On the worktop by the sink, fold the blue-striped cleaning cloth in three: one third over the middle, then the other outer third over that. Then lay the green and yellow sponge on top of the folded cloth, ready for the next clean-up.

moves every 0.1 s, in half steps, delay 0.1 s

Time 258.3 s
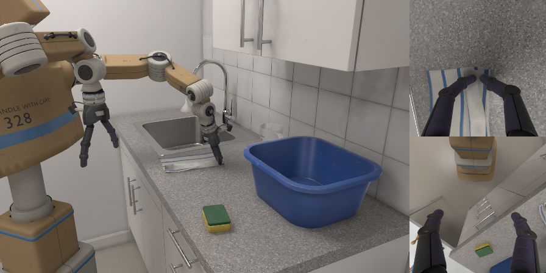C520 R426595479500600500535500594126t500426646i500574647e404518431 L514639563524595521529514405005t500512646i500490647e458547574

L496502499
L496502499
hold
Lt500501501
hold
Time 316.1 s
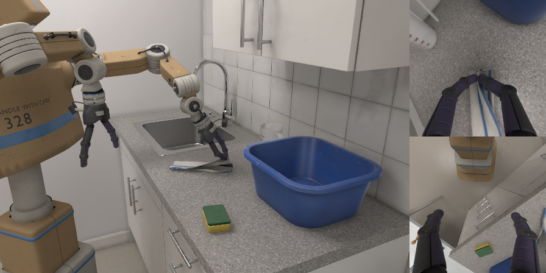C520 R426595479500600500535500594126t500426646i500574647e404518432 L519627547552585509475525406000t500508647i500493648e456540579

hold
hold
L496496499
hold
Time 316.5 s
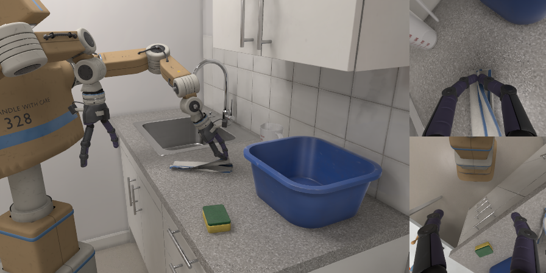C520 R426595479500600500535500594126t500426646i500574647e404518432 L519627547551585509475525406000t500508647i500493648e456540579

hold
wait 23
L498500493505500496500
L497504488513498492500
L499510479524496488500
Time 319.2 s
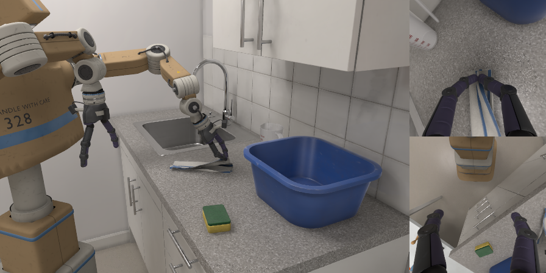C520 R426595479500600500535500594126t500426646i500574647e404518432 L519628546553584513476529407000t500508647i500493648e457541576

L498516473532496484500
L499522472537498481500
L499524474537500481500
L496526479532500484500
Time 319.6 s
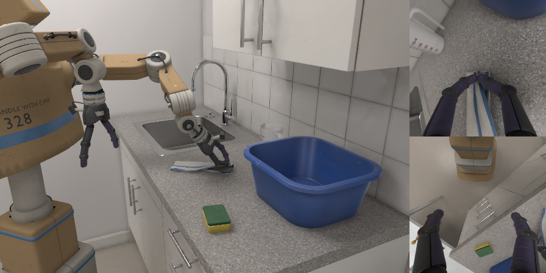C520 R426595479500600500535500594126t500426646i500574647e404518432 L520632541561574530482550415000t500508647i500493648e459545561

L495522484525500487500
L496516489518502489500
L496508492512502494500
L495502496507500498500
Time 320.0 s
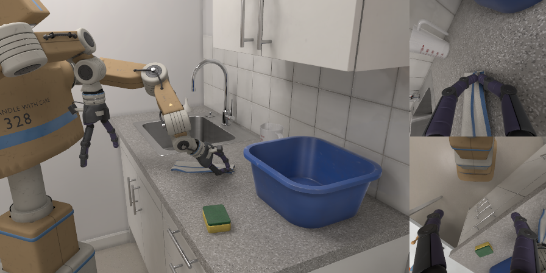C520 R426595479500600500535500594126t500426646i500574647e404518432 L520636539567562541486564425000t500508647i500493648e458554545

hold
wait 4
L496498502
hold
hold
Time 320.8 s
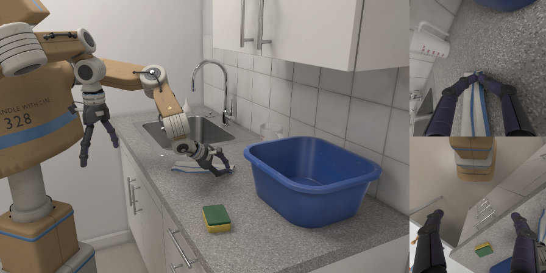C520 R426595479500600500535500594126t500426646i500574647e404518432 L520637539567561542486566426000t500508647i500493648e457556543

hold
L497492500t500470481
Lt500476485i500535476
L496490499t500493494i500513491
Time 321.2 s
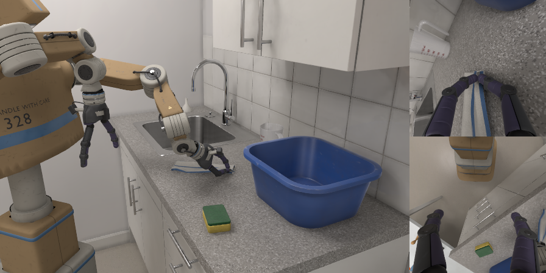C520 R426595479500600500535500594126t500426646i500574647e404518432 L520636539567561542486566426000t500508647i500493648e457555543

L496490499t500508499i500493498
Lt500511499i500488499
L497494498t500513501i500486500
L494492491497502500500t500507501i500490501
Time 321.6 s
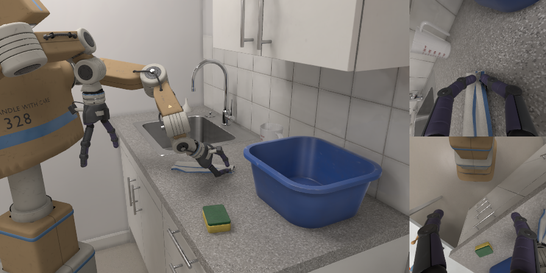C520 R426595479500600500535500594126t500426646i500574647e404518432 L520636539567561542486566426013t500516645i500487646e457555544

L493486482493504500500i500496501
L488474476486508502500t500499500
L483464472478512506500i500501500
L482458474472516507500
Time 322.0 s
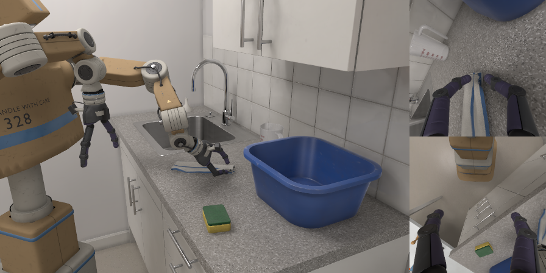C520 R426595479500600500535500594126t500426646i500574647e404518432 L519632535568565534482560422024t500520646i500480647e458552546

L483460479474516505500
L485468484479512504500
L488478489485508504500
L493486492
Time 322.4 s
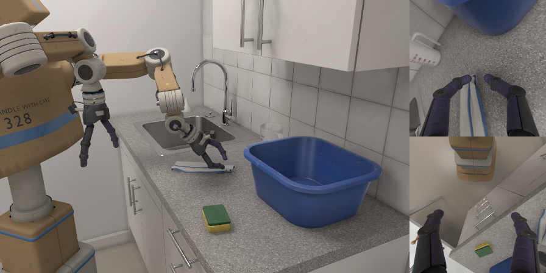C520 R426595479500600500535500594126t500426646i500574647e404518432 L516626530568571516472546415022t500520646i500481646e459542559

hold
hold
hold
L494494488499506502500t500512500i500488500
L489490474495514504500t500524500i500476500
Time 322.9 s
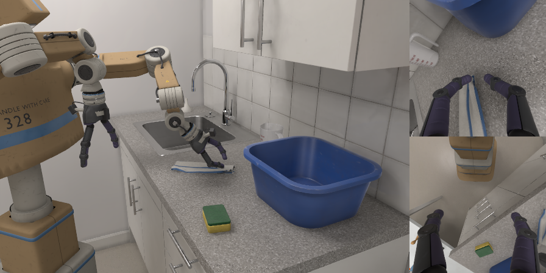C520 R426595479500600500535500594126t500426646i500574647e404518432 L516625530568572514471543415022t500520646i500481646e459541562

L482484454490524507500t500528500i500471500
L478482440486532509500t500520500
L476482432486536509500
L479480429486536509500
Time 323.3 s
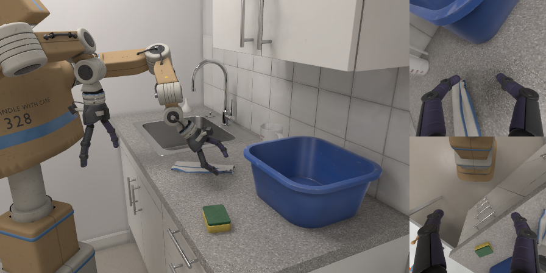C520 R426595479500600500535500594126t500426646i500574647e404518432 L514623521566575499457537418075t500547646i500455647e459539566

L480482427484536511500e495490519
L481482425482536511500
L484484422483536509500
L488486420484536511500
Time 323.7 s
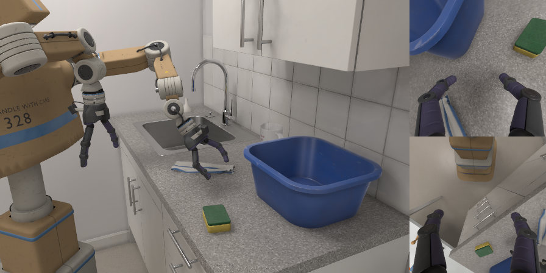C520 R426595479500600500535500594126t500426646i500574647e404518432 L510620505557578475435524428082t500550646i500451647e458537569

L491488416484536511500
L494490412483536509500
L497494405483536509500
L499494409484534511500
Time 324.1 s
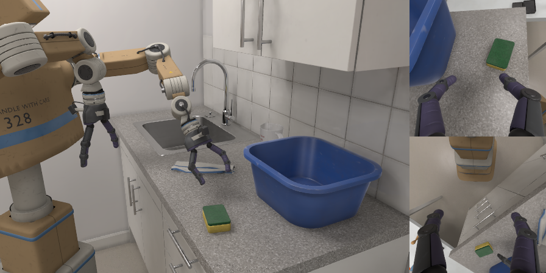C520 R426595479500600500535500594126t500426646i500574647e404518432 L508618487542578453417512445082t500550646i500451647e459539566

L497494418486530509500
L498494433488524506500e500512444
L498496453492518504500
L497496470494512501500
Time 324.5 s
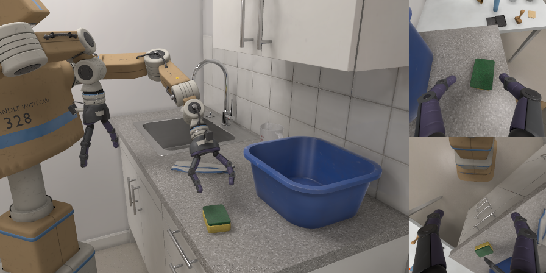C520 R426595479500600500535500594126t500426646i500574647e404518432 L508618470525575439407502464082t500550646i500451647e459543555

L495498486
L496496495
hold
L497496500500500500500
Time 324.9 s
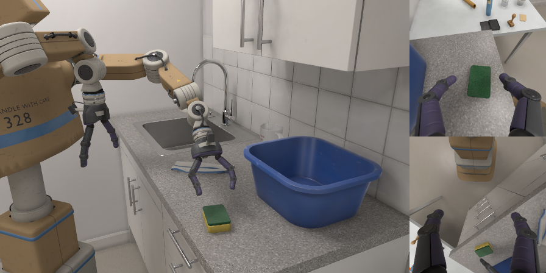C520 R426595479500600500535500594126t500426646i500574647e404518432 L508618466521573435405500469082t500550646i500451647e459543551

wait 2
L497508498
L495522494
L496538489
L497550488
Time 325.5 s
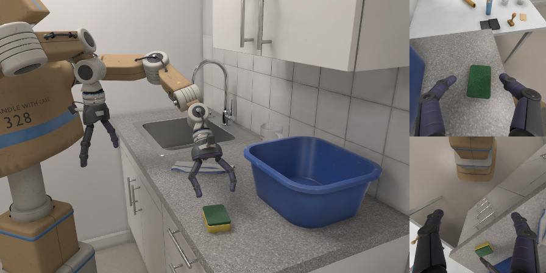C520 R426595479500600500535500594126t500426646i500574647e404518432 L508620465521573435405500469082t500550646i500451646e459545550

L497556488
L496556489
L495548494
L497536498
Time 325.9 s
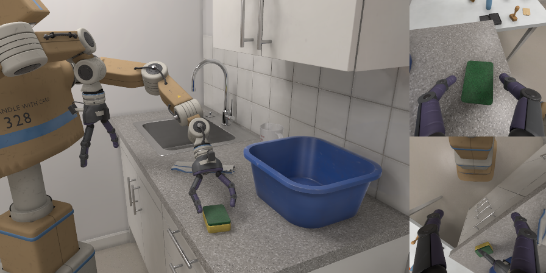C520 R426595479500600500535500594126t500426646i500574647e404517432 L509632463521574436405500469082t500550646i500451647e458554545

L497524500500498500500
L496516499
hold
hold
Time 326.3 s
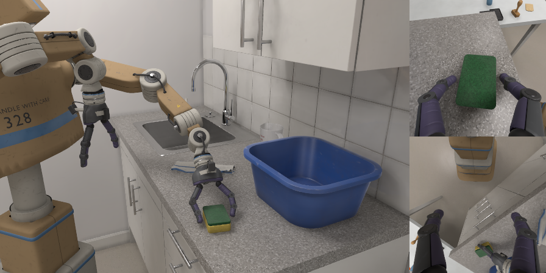C520 R426595479500600500535500594126t500426646i500574647e404517432 L509639462521573435405500469082t500550646i500451646e456559542

hold
L496496499498500499500t500487500i500512500
L494494501
Li500512500
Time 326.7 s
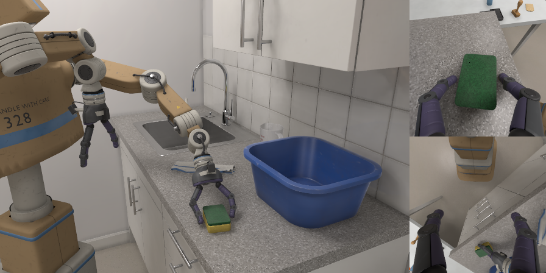C520 R426595479500600500535500594126t500426646i500574647e404517432 L508639462521573435405500469072t500544647i500455647e456559542

hold
Lt500489498i500517497
Lt500477494i500533491
Lt500468490i500545483
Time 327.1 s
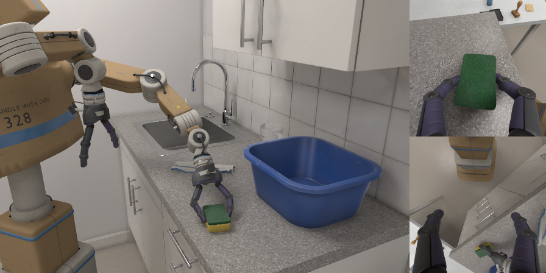C520 R426595479500600500535500594126t500426646i500574647e404518432 L508639463521573435405500469052t500535646i500466646e456559543

Li500537486
Lt500482495i500523493
Lt500490498i500511498
Lt500494500i500505500
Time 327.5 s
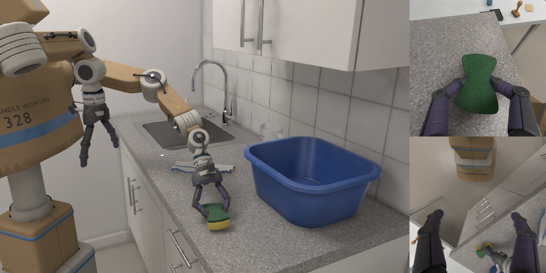C520 R426595479500600500535500594126t500426646i500574647e404518432 L508639463521573435405500469020t500521643i500484642e456559543

Lt500496500i500504500
Lt500495500i500504500
Lt500496499i500504499
L496492502t500497499i500503499
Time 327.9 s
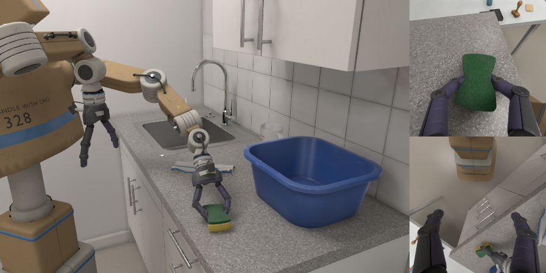C520 R426595479500600500535500594126t500426646i500574647e404518432 L508639463521573435405500469031t500525646i500477646e456559543

L495476506t500497499i500503499
L494456518
L493432532500498500500i500505499
L490424550500492500500t500496499
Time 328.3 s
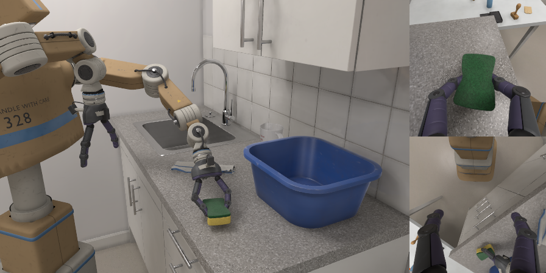C520 R426595479500600500535500594126t500426646i500574647e404518432 L508633465522573435405500468039t500527646i500472647e458555546

L487436570500482500500i500506499
L483456588502474501500i500506499
L484476594502468501500
L485490596500462500500t500496500
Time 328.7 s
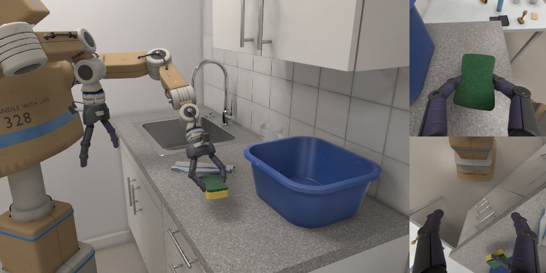C520 R426595479500600500535500594126t500426646i500574647e404518432 L506621481531573439411500455041t500528646i500471647e459543564

L482496599500460500500e486484572
L482498597502460501500e483488562
L483496598502460501500
L483498598502460501500
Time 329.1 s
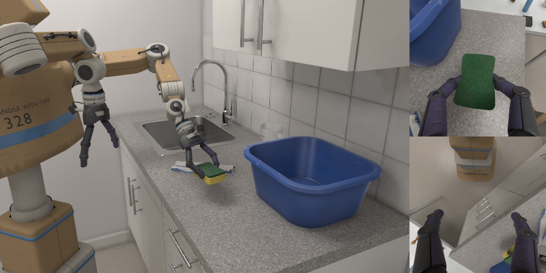C520 R426595479500600500535500594126t500426646i500574647e404518432 L503621502548573450428500431042t500529647i500470647e456540581

L486496598500460500500
L483498598500460500500
L483498598502460501500i500506499e470516555
L486498598502460501500e474512548
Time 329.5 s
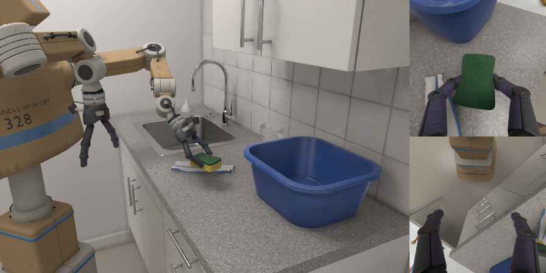C520 R426595479500600500535500594126t500426646i500574647e404518432 L500621523559573465450499413042t500529647i500470647e450540594

L487502600503458500500e474512541
L486508595501460498500i500507499e475518539
L487524590500462500500e476522532
L489542574502468501500e485528519
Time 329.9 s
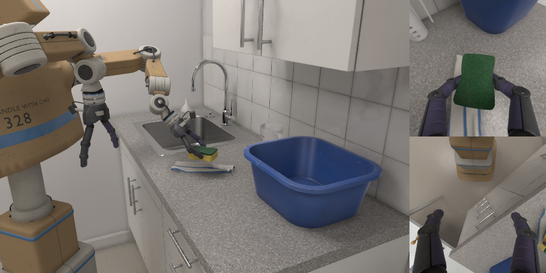C520 R426595479500600500535500594126t500426646i500574647e404518431 L498622544567572483477499403043t500529647i500469648e443543604

L493554542503480500500e498530503
L496552512e505528494
L497542500
L497526500
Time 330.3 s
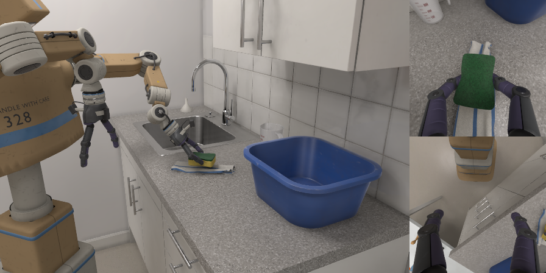C520 R426595479500600500535500594126t500426646i500574647e404517431 L497634552568573493488501401043t500529647i500469648e442549606

hold
L496500499
hold
hold
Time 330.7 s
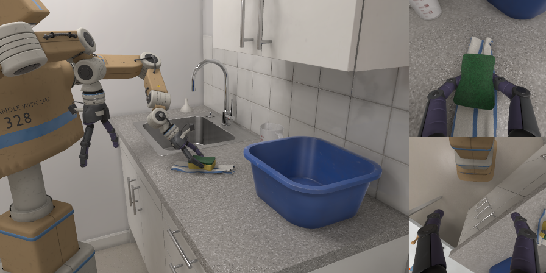C520 R426595479500600500535500594126t500426646i500574647e404518431 L497636552568573492488500401043t500529647i500469648e442551606

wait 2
L498496496
hold
L498496496
hold
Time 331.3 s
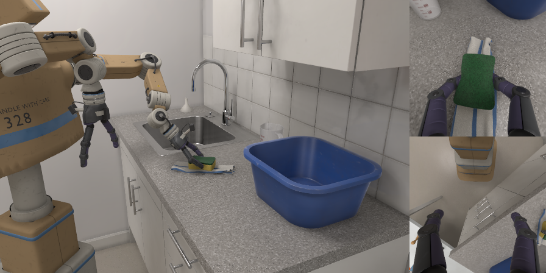C520 R426595479500600500535500594126t500426646i500574647e404518431 L497636552568573492488500401043t500529647i500469648e442551606

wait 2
Lt500498499i500504499
Lt500508500i500494500
Lt500517499i500485499
Lt500517499i500484499
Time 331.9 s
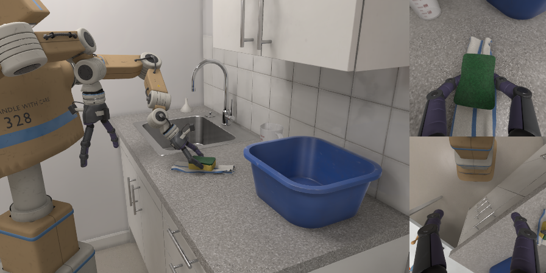C520 R426595479500600500535500594126t500426646i500574647e404518431 L497636552568573492488500401052t500534647i500465648e442551606

Lt500514498i500486498
Lt500506499i500493499
Lt500501500i500498500
hold
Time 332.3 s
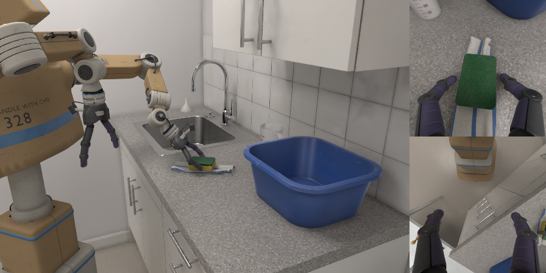C520 R426595479500600500535500594126t500426646i500574647e404518431 L497636552568573492488500401081t500549646i500451647e442551606

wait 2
L496480499
L491458498
L486432495499502502500
L480414490499502504500
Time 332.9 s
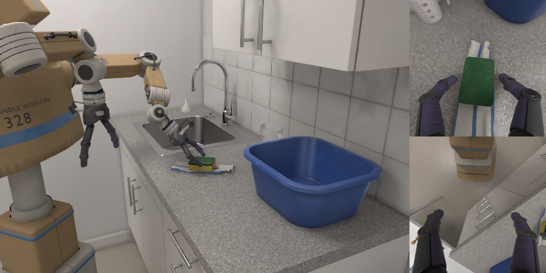C520 R426595479500600500535500594126t500426646i500574647e404518431 L496630552568573492488500401080t500549646i500452647e441549607

L472410474501506508500
L466416459505508514500
L462424448507512518500
L461430443507512518500e527430445
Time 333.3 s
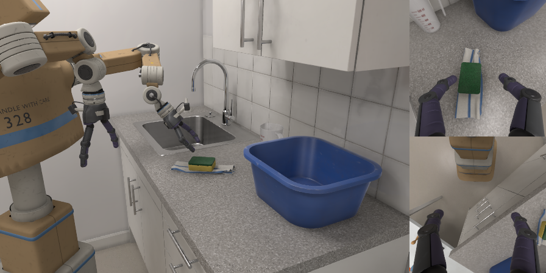C520 R426595479500600500535500594126t500426646i500574647e404518431 L490613545562577488482499402080t500549646i500452647e443540605

L463442447505510516500e518428446
L467452457506510515500e510438457
L476466469504508511500
L483476479501504508500
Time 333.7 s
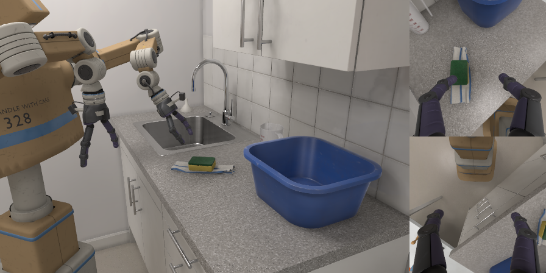C520 R426595479500600500535500594126t500426646i500574647e404518432 L483603536553584486474500403080t500549646i500452647e447527595

L490486490
L495492494
hold
hold
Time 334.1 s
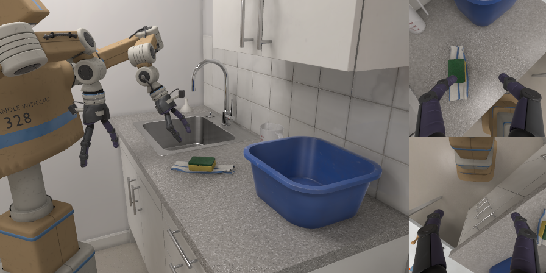C520 R426595479500600500535500594126t500426646i500574647e404518432 L482601534550585486473500404080t500549646i500452647e447524593

hold
hold
hold
hold
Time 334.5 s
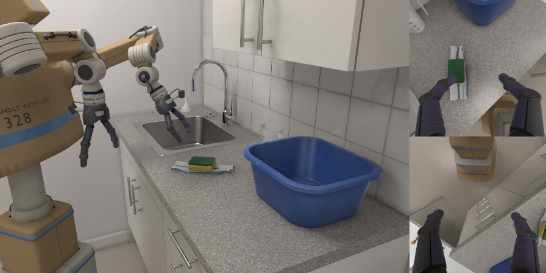C520 R426595479500600500535500594126t500426646i500574647e404518432 L482601534550585486473500404080t500549646i500452647e447524592

hold
hold
hold
hold
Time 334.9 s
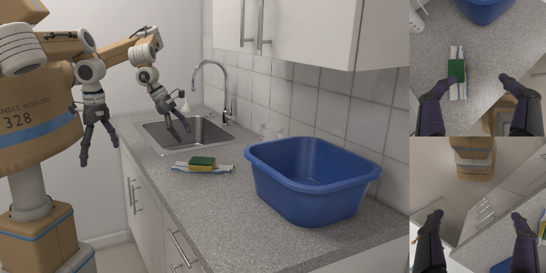C520 R426595479500600500535500594126t500426646i500574647e404518432 L482601534550585486473500404080t500549646i500452647e447524593

done
